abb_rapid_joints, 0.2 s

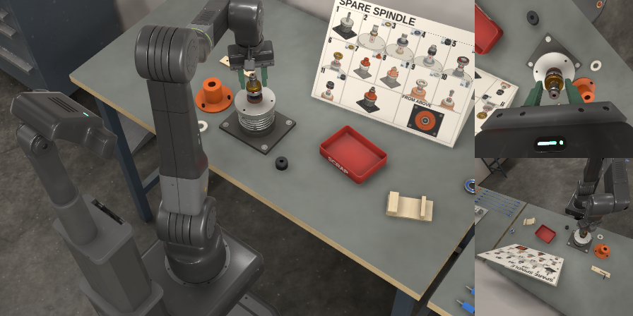R joints -26 19 90 0 70 -18, 464 127 175, 1 0 -100, -69 72 0, 45. Torso joints 421. Base. Camera -405 -671 1349, 43 45 -78, 64 -77 -9
MoveAbsJ [-26.3,19.0,90.1,0.0,70.4,-17.7], vmax, fine, tool0;
g_MoveTo 44.9;
Set_torso [421.0];
Set_base [0.0,0.0,0.0];

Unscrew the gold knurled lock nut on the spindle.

MoveAbsJ [-26.4,18.9,90.2,-0.2,70.5,12.4], vmax, fine, tool0;
